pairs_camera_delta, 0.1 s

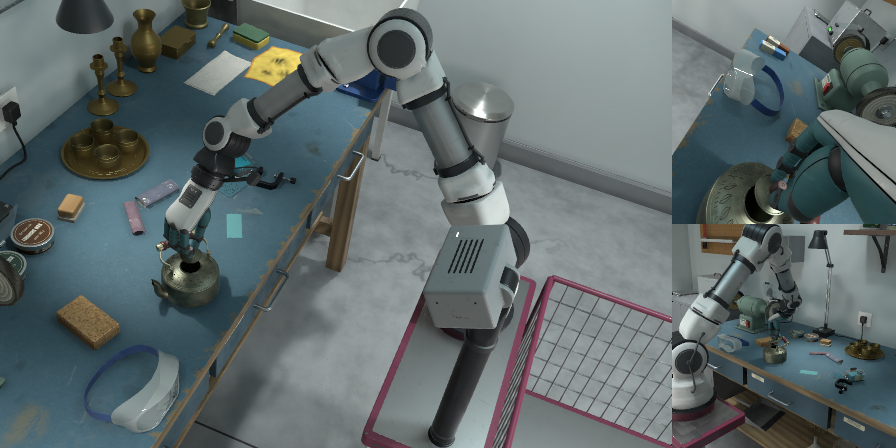R -288 47 1535, -12 71 69, -59 50 -63, 4, tips 15 37 124, 22 59 126, 4 53 125, -13 51 122. Camera 1242, 12 -72 -69

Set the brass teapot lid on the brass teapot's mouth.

position x=+0 y=+0 z=+0 grip=-4 thumb thumb_x=+4 thumb_y=+14 thumb_z=-4 index index_x=-2 index_y=-13 index_z=-5 middle middle_x=+0 middle_y=-2 middle_z=-1 ring ring_x=+0 ring_y=+0 ring_z=+0
